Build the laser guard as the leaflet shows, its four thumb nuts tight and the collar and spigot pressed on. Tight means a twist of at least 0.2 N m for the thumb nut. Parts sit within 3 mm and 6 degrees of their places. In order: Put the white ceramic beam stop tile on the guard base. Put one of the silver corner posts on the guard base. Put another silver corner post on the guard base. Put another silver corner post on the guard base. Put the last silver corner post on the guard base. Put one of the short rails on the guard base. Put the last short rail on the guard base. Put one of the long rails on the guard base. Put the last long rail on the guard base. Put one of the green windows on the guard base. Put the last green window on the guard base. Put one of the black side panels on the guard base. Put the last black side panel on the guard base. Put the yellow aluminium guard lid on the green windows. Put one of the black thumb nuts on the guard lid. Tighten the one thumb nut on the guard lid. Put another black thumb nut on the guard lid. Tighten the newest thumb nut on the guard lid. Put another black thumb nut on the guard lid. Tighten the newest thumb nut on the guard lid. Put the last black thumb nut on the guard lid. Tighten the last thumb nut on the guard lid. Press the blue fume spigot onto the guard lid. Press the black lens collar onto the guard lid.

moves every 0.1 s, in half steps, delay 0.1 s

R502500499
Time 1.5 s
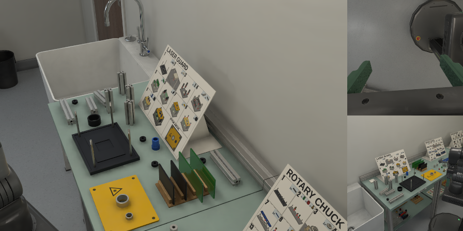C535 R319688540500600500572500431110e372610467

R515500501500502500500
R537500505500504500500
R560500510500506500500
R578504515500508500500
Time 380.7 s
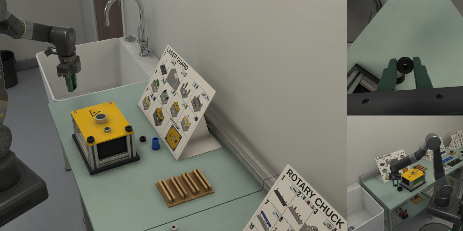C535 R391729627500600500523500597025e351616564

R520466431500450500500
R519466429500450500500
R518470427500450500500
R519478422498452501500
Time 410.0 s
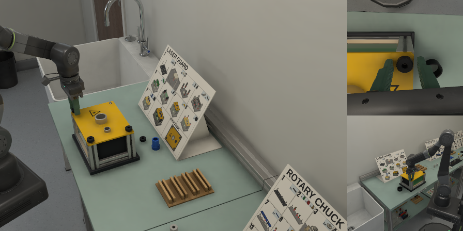C535 R401728586500600500449500586038e347611541

hold
hold
hold
R498498501500500500462
hold
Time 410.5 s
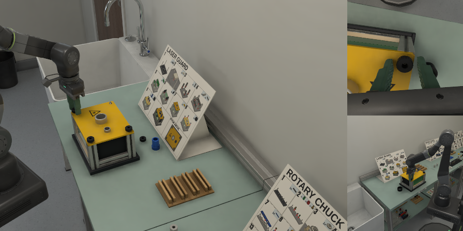C535 R401728586500600500437500578038e347611541

R500500500
hold
hold
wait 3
R498500501502526499500
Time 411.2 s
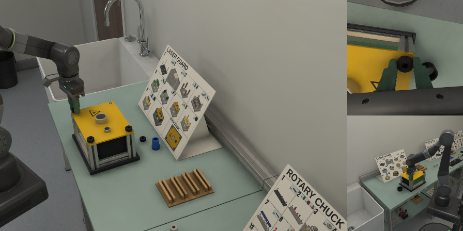C535 R401728586500600499437501578025e347611541

R498500501502552499500
R498500501500576500500
R498500501501592502500
R498500501501598502500
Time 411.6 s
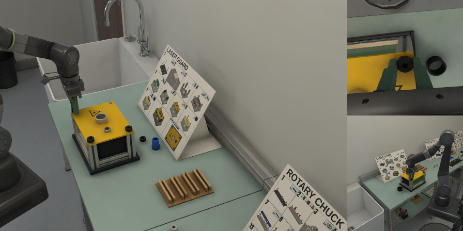C535 R402728586501600500467501594025e347610540

R498502501500600500500
R498500501500600500500
R499500503502600499500
R499500503502600499500
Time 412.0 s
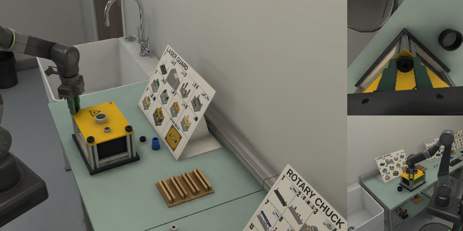C535 R402728586500600499539501592025e347611541

R499500503500600500500
R499500503500600500500
R499500504502600499500
R499500504502600499500
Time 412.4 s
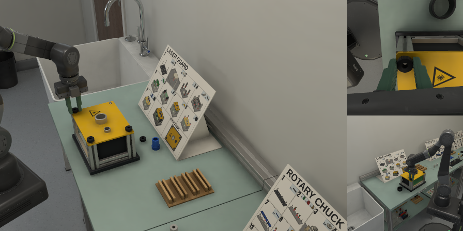C535 R402728585500600499591500542025e347611540

R499500504502600499500
R501500504502600499500
R501500504502600499500
R501500504502600499500
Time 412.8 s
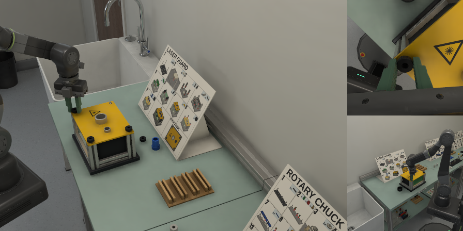C535 R401728585500600499595500470025e347611540

R501500502502600499500
R501500502500600500500
R501502502500600500500
R501502502500598500500
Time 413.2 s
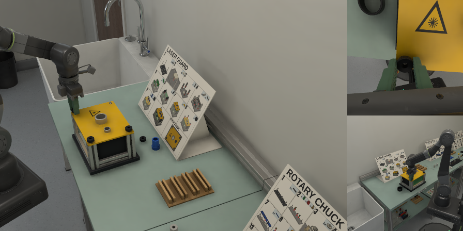C535 R401728585499600500550500413025e347611540

R501502502499598498500
R501502502499600498500
R500502500502600499500
R502502499502600499500
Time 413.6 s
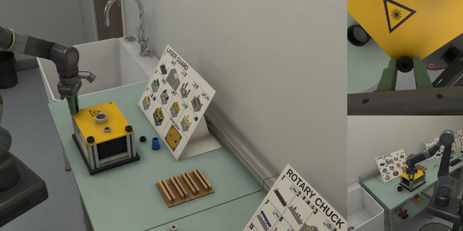C535 R401728586500600500479500402025e347611541

R502502499500600500500
R502502499500600500500
R502502499500600500500
R500502500500600500500
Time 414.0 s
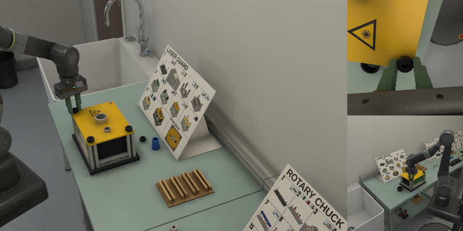C535 R401729586500600500424500435025e347611541

R500502500500596500500
R499502498500578500500
R499502498500558500500
R499500498500540500500
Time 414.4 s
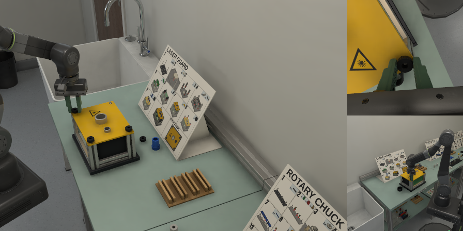C535 R401729586500600500400500500025e347611541

R499500498500528500500
R497500499500520500500
R497500499500516500500
R497500499500516500500
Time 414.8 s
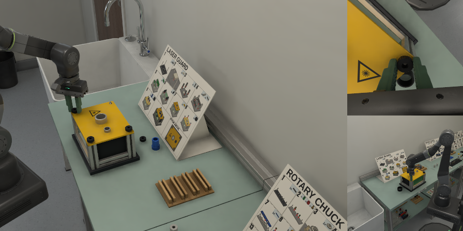C535 R401729586500600500404500528025e347611540

R497500499500514500500
hold
hold
R497500499500500500515
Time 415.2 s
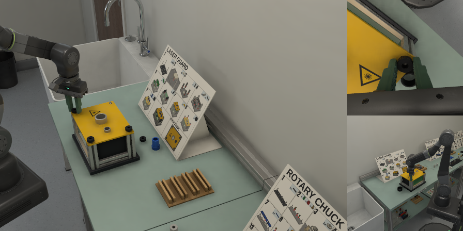C535 R401729586500600500407500538025e347610540

R497500499500500500513
hold
hold
hold
hold
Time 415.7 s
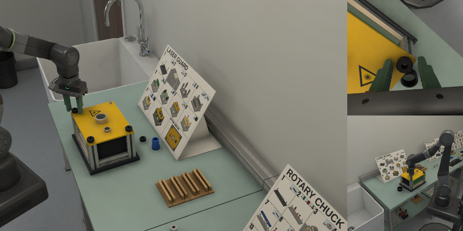C535 R401729586500600500407500538040e347611540

hold
hold
R500500500500476500500
R500500500500446500500
R499500498500422500500
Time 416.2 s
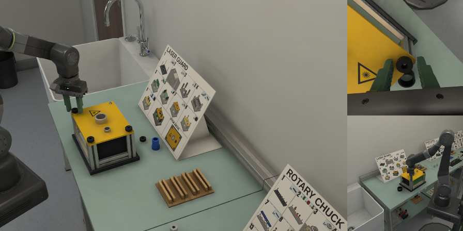C535 R401729586500600500405500531038e347611540

R499498498500408500500
R500500500500400500500
R500500500500398500500
R500500500500398500500
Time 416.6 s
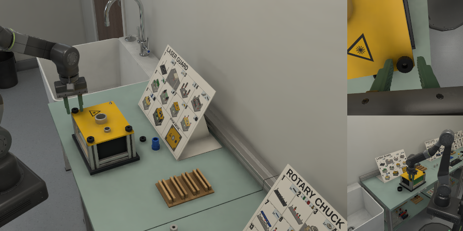C535 R401729586500600500406500467038e347611541

R500500500500398500500
R500500500500398500500
R499500498500400500500
R499500498500400500500
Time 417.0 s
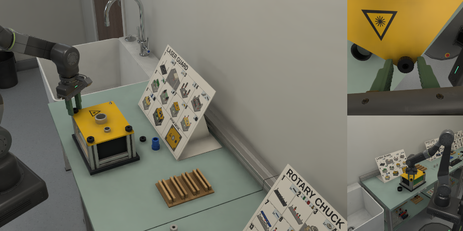C535 R401729586500600500464500407038e347611541

R500498500500398500500
R500498500500398500500
R499500498500398500500
R499500498500398500500
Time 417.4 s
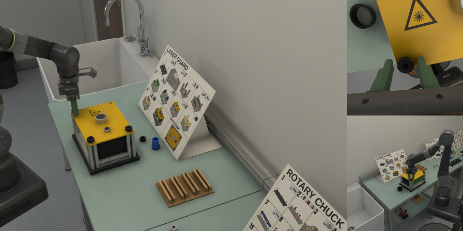C535 R401729586500600500529500404038e347611541

R500498500500398500500
R501498502500398500500
R500498500500400500500
R500500500500400500500
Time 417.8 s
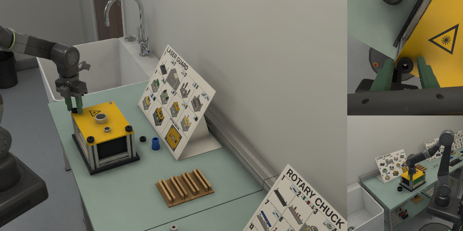C535 R402729586500600500592500460038e347611541

R499500498500398500500
R500500500500398500500
R500500500500398500500
R500500500500398500500
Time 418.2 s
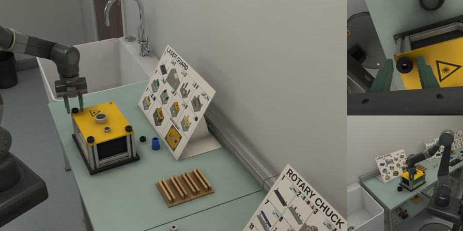C535 R402729586500600500597500525038e347611541

R500500500500398500500
R500500500500398500500
R500500500502398499500
R499500498502400499500
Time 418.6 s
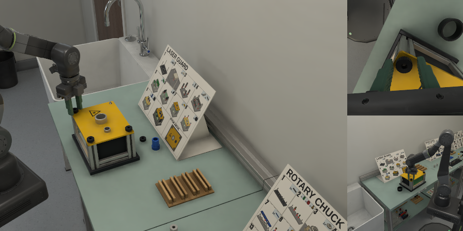C535 R402729586500600499552501585038e347611541

R499498496500400500500
R499498498499398498500
R500498500500402500500
R498500501500420500500
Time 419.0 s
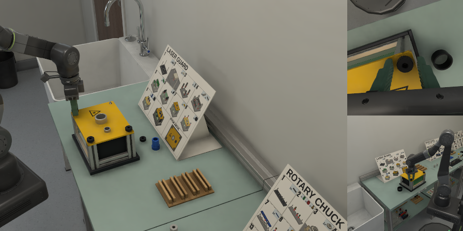C535 R402729586500600500470500595038e347611541

R500500500500442500500
R500500500500468500500
hold
hold
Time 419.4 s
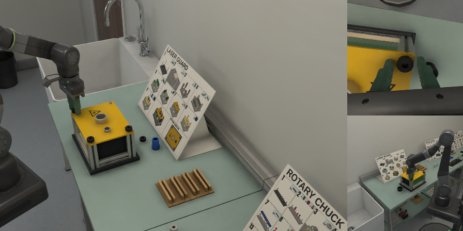C535 R401729586500600500438500578038e347611541

R499500498500500500462
hold
hold
hold
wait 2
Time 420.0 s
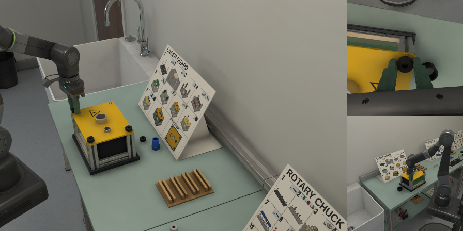C535 R401729586500600500438500578025e347611541

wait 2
R500500500500524500500
R499500498500550500500
R499500498500572500500
R499500498500586500500
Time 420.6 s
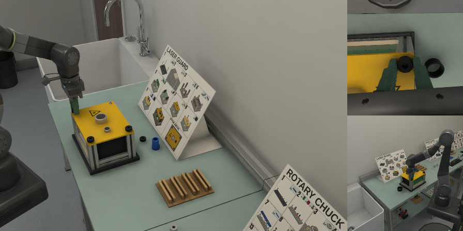C535 R402729586500600500459500591025e347611541

R499500498500592500500
R499500498500594500500
R498498501500594500500
R498498501500594500500
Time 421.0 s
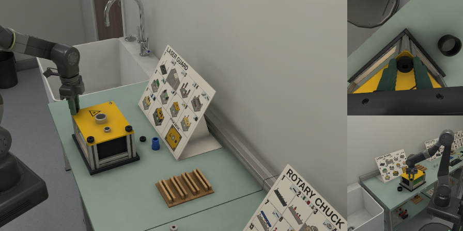C535 R402729586500600500527500596025e347611541

R498498501500594500500
R499498503500594500500
R499498503500594500500
R499500503500594500500
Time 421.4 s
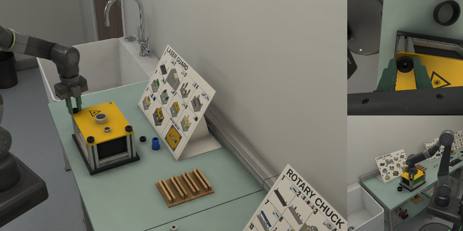C535 R402729585500600500583500556025e347611541

R499500503500596500500
R499500503500596500500
R499500503500594500500
R501500502502592499500
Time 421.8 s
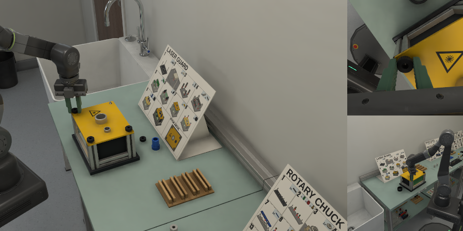C535 R401729585500600500599500489025e347611541

R500500500500576500500
R499500498500556500500
R500498500500540500500
R500498500500530500500
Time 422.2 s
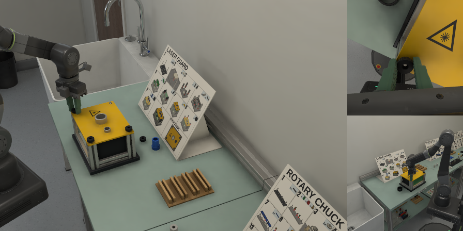C535 R401729586500600500582500442025e347611541

R500500500500522500500
R500500500500516500500
R497500499500514500500
R497500499500514500500
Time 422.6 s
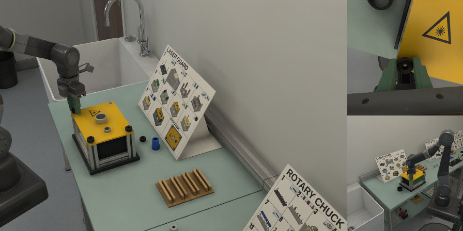C535 R402729586500600500572500431025e347611541

R498500501500510500500
hold
hold
R500500500500500500514
R500500500500500500509
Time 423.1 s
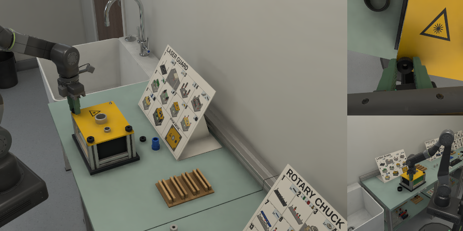C535 R401729586500600500569500427025e347611541

hold
hold
hold
hold
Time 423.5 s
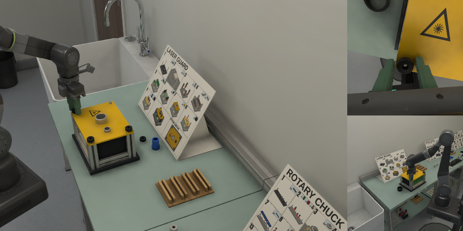C535 R401729586500600500568500427034e347611541

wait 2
R497494499
R497488497
R497482499
R499480498
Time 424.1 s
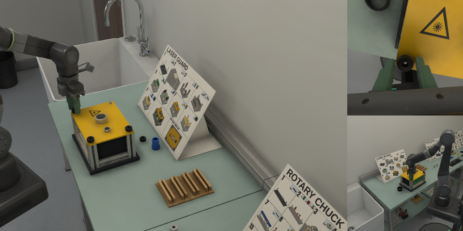C535 R401727585500600500569500427034e346610540

hold
R500496500
hold
R500500500500500500483
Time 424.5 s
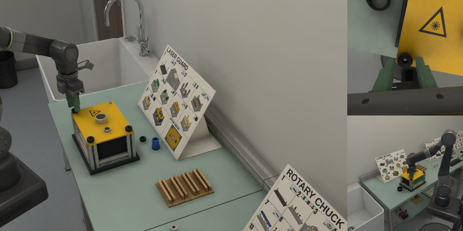C535 R401725585500600500568500427034e345610538

hold
hold
hold
hold
hold
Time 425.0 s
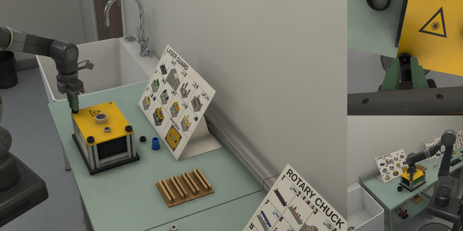C535 R401725585500600500568500427017e345610538

hold
R500502500
hold
R500504500
R499506498
R497508499
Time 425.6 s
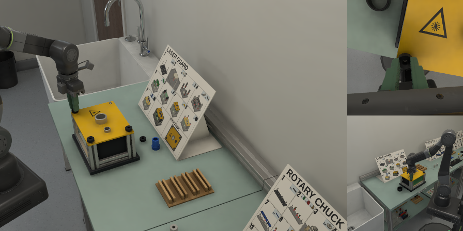C535 R401726585500600500568500427017e345610539

R497514499
R497520499
R497526497
R497532497
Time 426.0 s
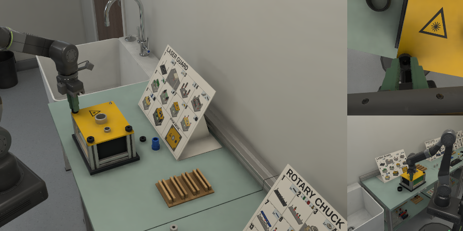C535 R401726585501600500569500427017e345610539

R497536497499504503500
R497536499499510503500
R497536499499514503500
R497536499499514503500
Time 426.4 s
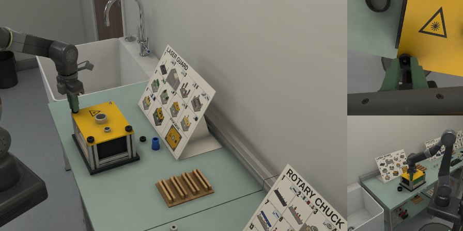C535 R401726585501600501567500426017e345610539

R498536501499516503500
R498536501499516503500
R496536501499516503500
R496536501499516503500
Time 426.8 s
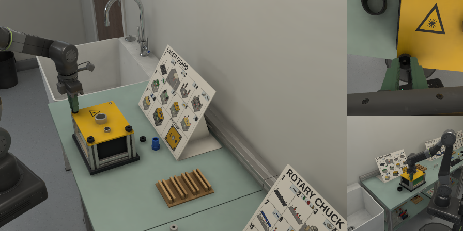C535 R401726585501600501559500419017e346610539

R496536501499518503500
R498536501499518503500
R498536501499516503500
R498536501499516503500
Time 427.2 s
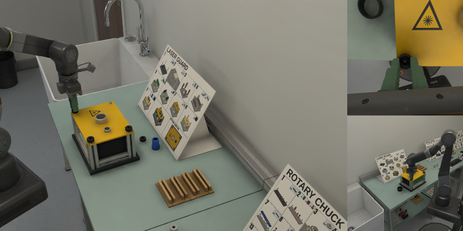C535 R401726585501600501550500413017e346610539

R498534501499516503500
R498534501499516503500
R496534501501514502500
hold
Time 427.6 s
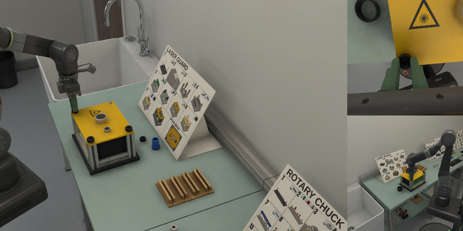C535 R401726585500600500541500409017e346610539

hold
R498536501499510503500
R498538501499514503500
R498540501499516503500
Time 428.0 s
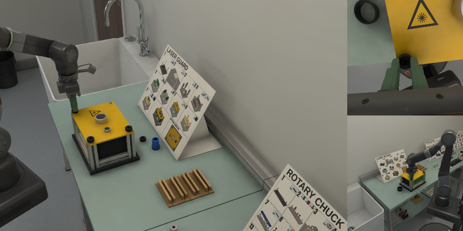C535 R401726585501600500537500407017e346610539

R498542501501518502500
R498542501501518502500
R498542501499516503500
R498542501499516503500
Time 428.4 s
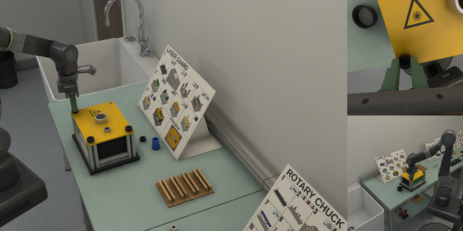C535 R401726585501600501527501404017e346610539

R496542499499516503500
R496542499499516503500
R495542497499516503500
R493542498501516502500
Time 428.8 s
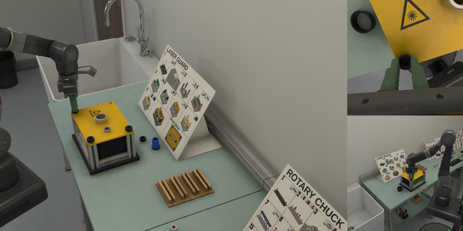C535 R401726586501600500517500401018e346610539

R493542498501514502500
R493542498499510503500
hold
hold
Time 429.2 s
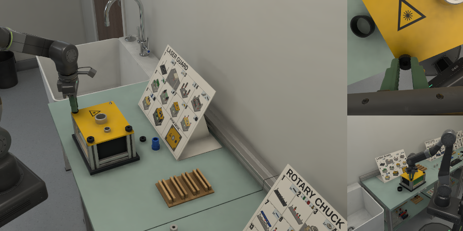C535 R401726586501600501509501400018e346610539

R493540498499508504500
R493540498497514505500
R491540497497516505500
R491540497497518505500
